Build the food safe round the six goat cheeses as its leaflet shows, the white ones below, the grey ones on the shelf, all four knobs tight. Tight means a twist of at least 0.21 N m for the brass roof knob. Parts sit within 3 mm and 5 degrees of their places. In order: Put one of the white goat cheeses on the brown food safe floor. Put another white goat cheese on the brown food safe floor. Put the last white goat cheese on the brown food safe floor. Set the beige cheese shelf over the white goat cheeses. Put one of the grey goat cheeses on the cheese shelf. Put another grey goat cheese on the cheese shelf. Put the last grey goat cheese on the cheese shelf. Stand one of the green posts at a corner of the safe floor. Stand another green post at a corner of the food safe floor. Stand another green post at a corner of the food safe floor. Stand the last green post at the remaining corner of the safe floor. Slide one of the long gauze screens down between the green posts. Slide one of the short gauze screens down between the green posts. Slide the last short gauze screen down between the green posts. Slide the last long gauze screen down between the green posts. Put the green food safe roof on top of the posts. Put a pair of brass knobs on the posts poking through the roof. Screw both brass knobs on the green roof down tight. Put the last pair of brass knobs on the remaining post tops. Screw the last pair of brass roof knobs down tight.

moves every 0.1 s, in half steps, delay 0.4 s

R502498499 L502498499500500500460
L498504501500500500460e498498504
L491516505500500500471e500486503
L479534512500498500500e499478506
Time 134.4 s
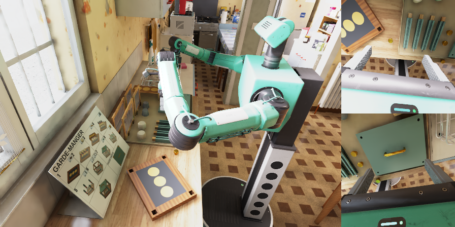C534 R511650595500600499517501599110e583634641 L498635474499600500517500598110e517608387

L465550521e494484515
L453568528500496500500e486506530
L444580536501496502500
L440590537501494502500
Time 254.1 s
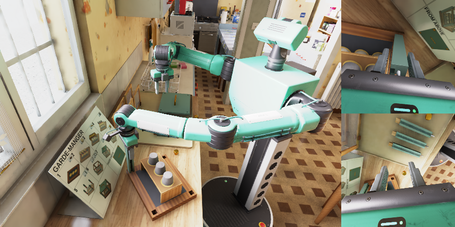C534 R493638505500600500590500543045e509607593 L459676426500600500448500586040e549618399

L504446499
L504430499
L504418499
L506426501
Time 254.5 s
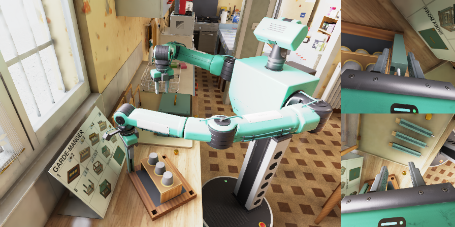C534 R493638505500600500590500543045e509607593 L459672426500600500448500586040e549616398

L504444499
L504466499
L504484499
hold
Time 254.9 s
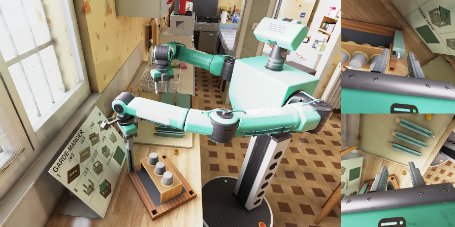C534 R493638505500600500590500543045e509607593 L459659426500600500448500586040e550610399

hold
hold
R503494500 L504494499
R503482500e500486500 L504484499e496488514
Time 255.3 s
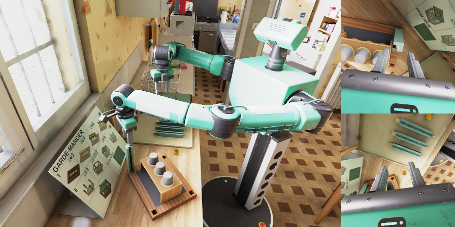C534 R493638505500600500590500543045e509607593 L459653426500600500448500586040e549606400

R504468499e499472498 L504470499e497474513
R504454499e497462497 L506454498e495464512
R504448499e497458497 L506448498e497458513
R504452499e497460497 L506454498e496460514
R504462499e497466497 L504460499e496466514
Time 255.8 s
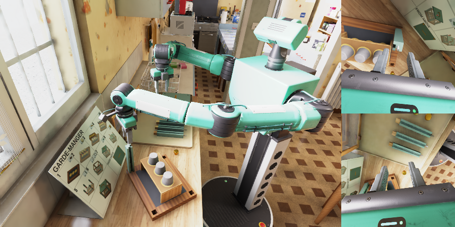C534 R493634505500600500590500543045e510604594 L459650426500600500448500586040e549603400

R503462497e497464497 L504462499e495468512
R502460499e499460498 L504460499e496462511
R504456499e499458498 L506456501e496458511
R504452499e499456498 L507452499e498456510
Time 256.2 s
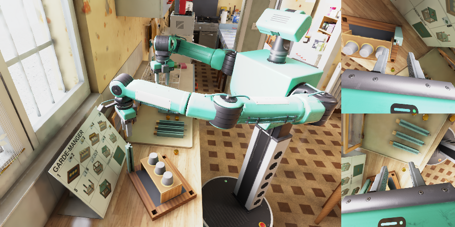C534 R493626505500600500590500543045e509597593 L459641426500600500448500586040e550596400

R504454499e497460497 L507456499e495460512
R504458499e499462498 L506458498e496462511
R503464497e499462498 L504464499e496466511
R502474499e500468500 L504474499e496472511
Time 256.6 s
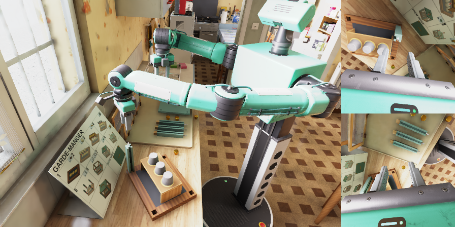C534 R493617505500600500590500543045e509589593 L459632426500600500448500586040e549587400

R504488499e500486500 L504488499e495490512
Le497498513
hold
hold
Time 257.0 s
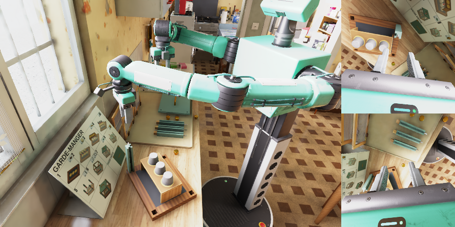C534 R493609505500600500590500543045e509580593 L459624426500600500448500586040e550578400

hold
R507510502500496500495
R511528507500488500500
R517552514500478500500
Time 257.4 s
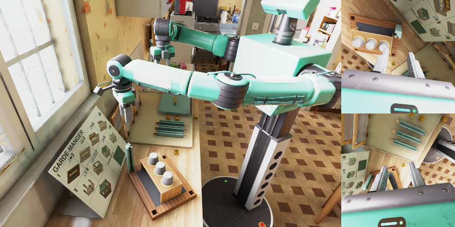C534 R493609505500600501590500543045e509578594 L459624426500600500448500586040e550576400

R523574522500470500500
R527596527500460500500e526530538
R530610530500454500500
R533614530498454501500
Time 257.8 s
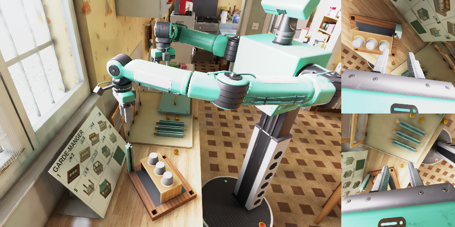C534 R495615507500600501587500550040e511581596 L459624426500600500448500586040e550576400

R534616532500454500500
R534614532500452500500
R534616532500452500500
R534616532500454500500
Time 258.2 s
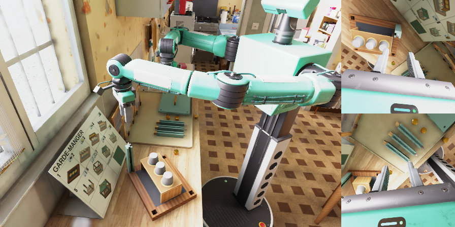C534 R499634512500600500570500571040e516586602 L459624426500600500448500586040e550576400

R533612530500454500500e518520516
R530600527498458501500e515514511
R525584524498466501500
R520560518500476500500
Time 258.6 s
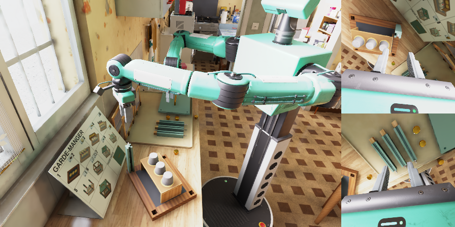C534 R506660519500600500541500591040e523593609 L459624426500600500448500586040e550576400

R515538511500484500500
R508516504500492500500
hold
hold
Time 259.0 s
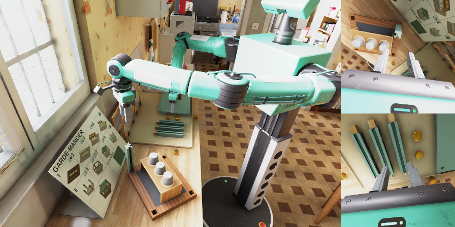C534 R511682525500600500512500599040e527597612 L459624426500600500448500586040e550576400

hold
hold
R494504499
R484514500
R476528502
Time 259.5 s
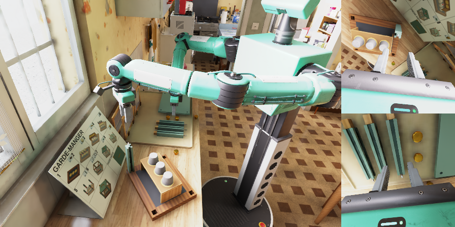C534 R512684526500600500509500600040e527598613 L459624426500600500448500586040e550576400

R473540502
R480550501
R492552499
R500550500501502502500
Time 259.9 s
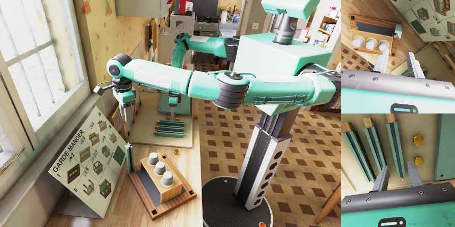C534 R510686526500600500509500600040e526598612 L459624426500600500448500586040e550576400

R503546500
R504538499
R504530499
R503520497
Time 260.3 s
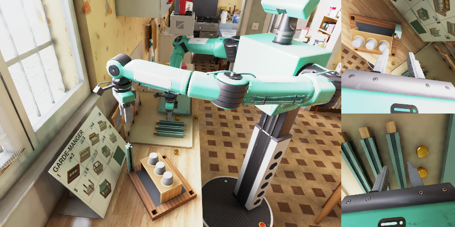C534 R505698526500600500510500600040e524603608 L459624426500600500448500586040e550576400

R502512499
R503504500
hold
R503498500
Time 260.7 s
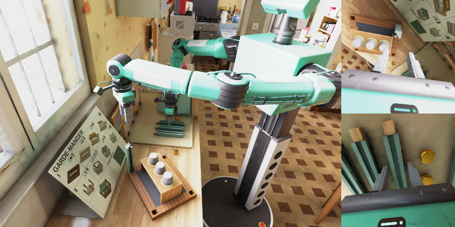C534 R506706526500600500510500600040e522606606 L459624426500600500448500586040e550576400

hold
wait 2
R503498497500500500461
hold
hold
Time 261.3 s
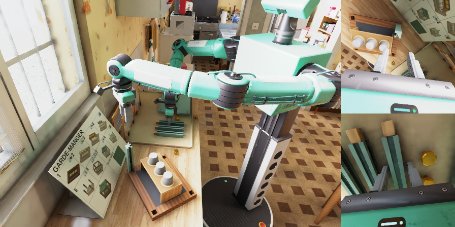C534 R506707526500600500510500600040e522606606 L459624426500600500448500586040e550576400

R503498500
R503492500
R503484500
R502470499500498500500
R502452499
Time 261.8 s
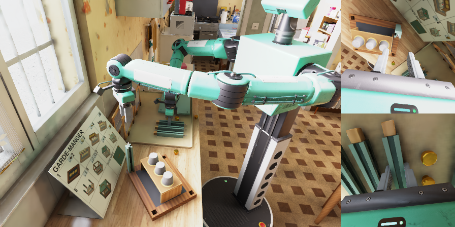C534 R506707526500600500510500600026e522607606 L459624426500600500448500586040e550576400

R503434497e505472512
R503422497e506468513
R502428499e506474511
R502446499
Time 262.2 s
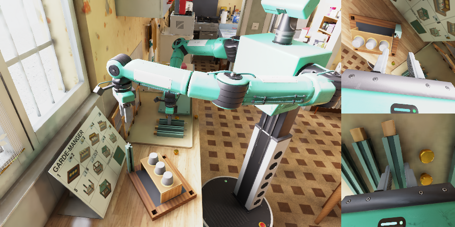C534 R505703526500600500509500600026e523605607 L459624426500600500448500586040e550576400

R502468499
R503486497
hold
hold
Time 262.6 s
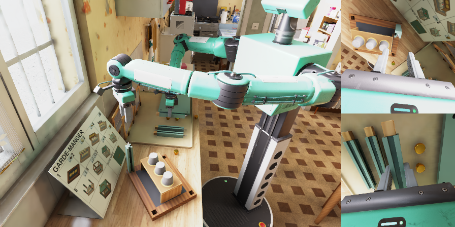C534 R505687526500600500509500600026e525598611 L459624426500600500448500586040e550576400

hold
R502496483495504497500 L520500499500500500510
R498494463487508490500 L538502502
R499490433479514481500 L562508503500496500500
R503486409473520473500 L585510505
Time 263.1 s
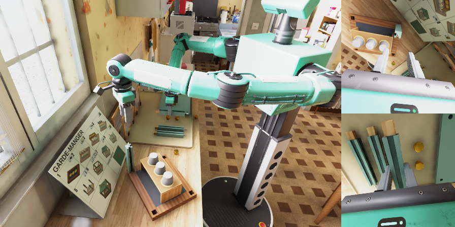C534 R505685526500600500509500600026e525598611 L459624426500600500448500586040e550576400

R510482386465526464500 L609514509502494499500
R518480374460530458500 L622516513502492499500e544518412
R523476370459530453500e469534453 L629518516502492499500e548522419
R526474370459528451500e471540449 L629518516502492499500
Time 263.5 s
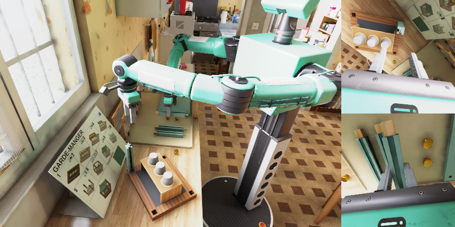C534 R505685519507599491515507599026e523599609 L466625427500600500447500585050e553576390

R523472370461528449500e473550442 L617514513500494497500
R517472370464526447500e476564437 L600514511500494497500
R511470369464522444500e482574427 L572510508
R511470369467518441500 L548506505
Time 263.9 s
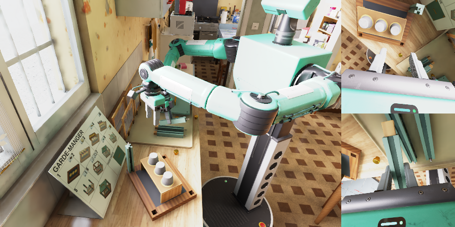C534 R507681493531587463539524589026e516605600 L489629429499600500443500582050e563579370

R511470372469516440500 L524502501500498497500
R511470375469514440500
R510472389472510448500 L504500499
R508476406478508454500
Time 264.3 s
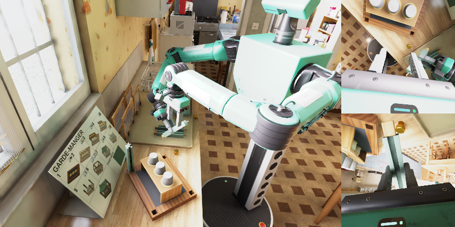C534 R511675466551557436564525573026e511617587 L509632431499600500440500580050e570581360

R507482432485504466500
R507488455488502476500
R503492479
R503496495
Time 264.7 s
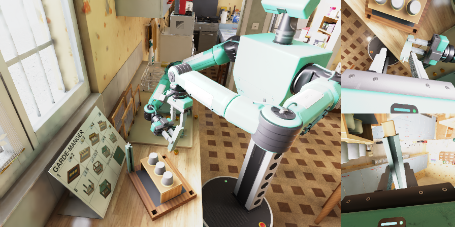C534 R512669440561518423577509563026e512636568 L512632431500600500439500580050e571581359

hold
hold
hold
hold
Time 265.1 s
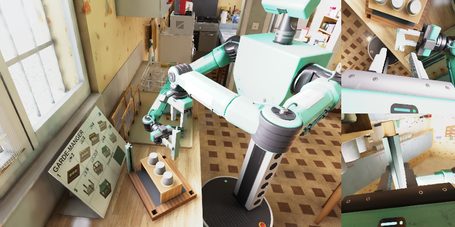C534 R512666430561500421579500561026e514644558 L512632431500600500439500580050e571581359

hold
hold
L501498502
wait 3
L503506500501500502500
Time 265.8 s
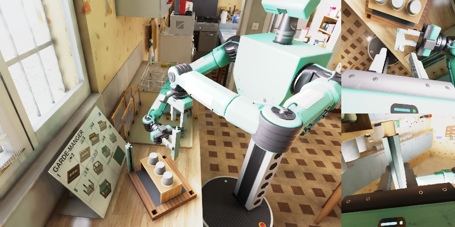C534 R512666430561500421579500561026e514644558 L512632431500600500439500580050e571581359

L501516502
L501528502500502503500
L501540504500502503500
L503548503
L504554502
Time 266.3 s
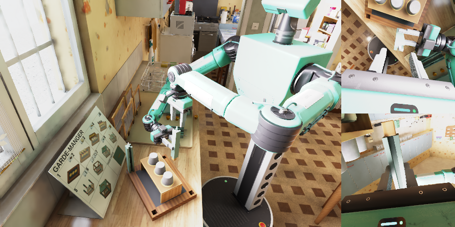C534 R512666430561500421579500561026e514644558 L511633432500600501439499580050e571582359

L503554500
L503552500
L503544500
L504538499
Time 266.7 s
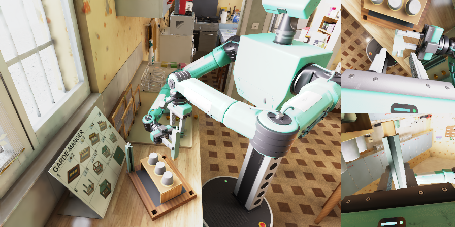C534 R512666430561500421579500561026e514644558 L511642432499600500440499580050e571587359

L503524500
L503514500
hold
hold
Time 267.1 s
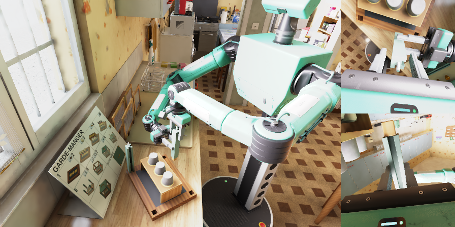C534 R512666430561500421579500561026e514644558 L511653432499600500440499580050e571593360

L503498500501500502460
L503498500501500502460
L503498500500500500460
L502498499500500500471
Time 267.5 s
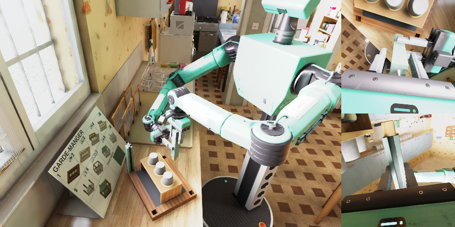C534 R512666430561500421579500561026e514644558 L511656432499600500440499580050e571594360

hold
hold
hold
hold
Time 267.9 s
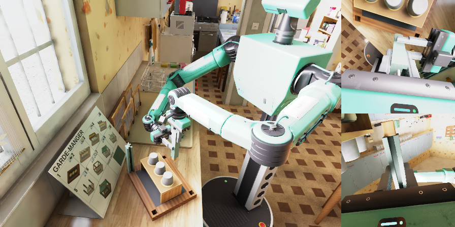C534 R512666430561500421579500561026e514644558 L511656432498600501440498580026e571594360

R503498500500500500519
hold
hold
hold
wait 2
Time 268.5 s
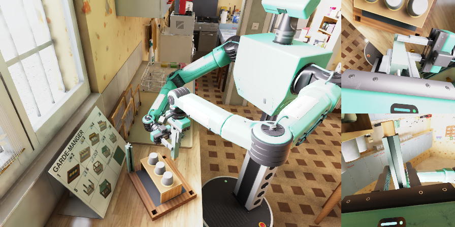C534 R512666430561500421579500561044e514644558 L511656432498600501440498580026e571594360

R501498504
R498498510
R488498520
R477498535e494488515
R469500551501500504500e492480528 L502492496
R467504564506500513500 L499480486
R476510569510498525496 L493460472500502500500
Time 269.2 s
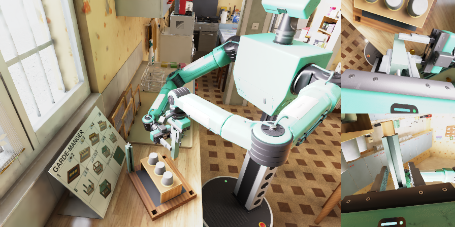C534 R512666431561500421579500561045e514644559 L511656432498600501440498580026e571594360

R487514570516496536500 L489440455
R500520570522494546500 L481426436500502500500
R509522568527490555500 L477422418499504498500
R513524567530486558500 L471432405
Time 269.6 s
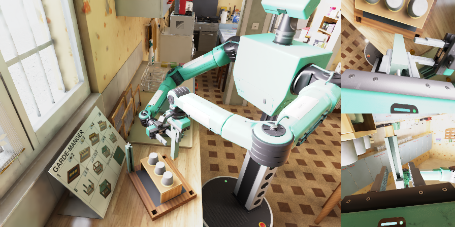C534 R505667441560504420580502560045e513640566 L511655431498600501440498580026e571593359

R513524569531484560500 L466450393498504501500
R513524569531482557500 L463472386500504500500
R512524571533478556500e489434525 L461488377500504500500
R512522571536476553500 L463508383498504501500
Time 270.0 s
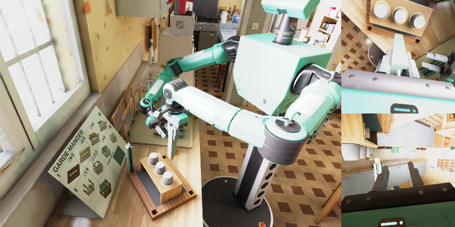C534 R504671455557535426574517565041e512628579 L506641419499600501442499581026e575586354

R510520572538474552500 L467530397498504501500
R510520575539472548500 L476558421497504500500
R511518576541470547500 L484586443497504500500
R509516570540470542500 L490600462498504501500
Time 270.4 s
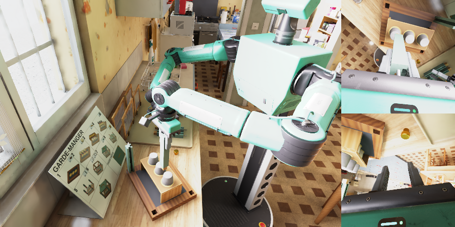C534 R507677470543571445554529579041e510613587 L498634395500600501444499583026e581583349

R507512562538474536500 L495602478
R507508549530480527500 L498584488500502500500
R505506535522486518500 L501560492500502500500
R504504520513492510500 L502532496
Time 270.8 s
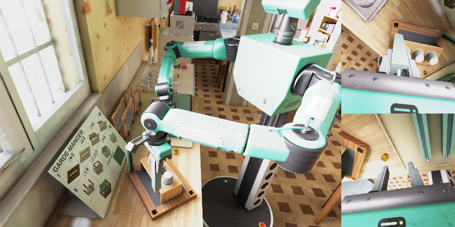C534 R508682486520594474528520594041e509605590 L492645377500600500447500585026e582588349

R505500509507496505500 L503512500
hold
hold
hold
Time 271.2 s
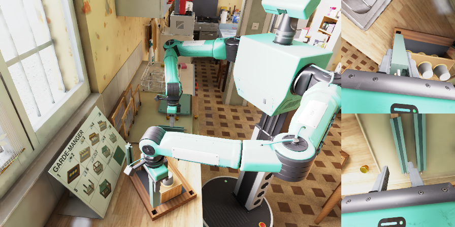C534 R509684497501600498510502599041e508603588 L490664373500600501448500586026e581598350

hold
hold
R500498500
hold
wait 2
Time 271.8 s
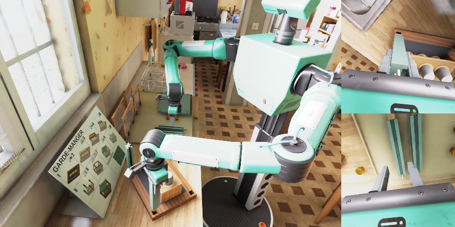C534 R509684498500600500509500600041e507603588 L490664373500600500448500586026e581598350

R494506502 L503504500
R485516504 L503510500
R478530505 L504516502498502501500
R475542505 L504522502
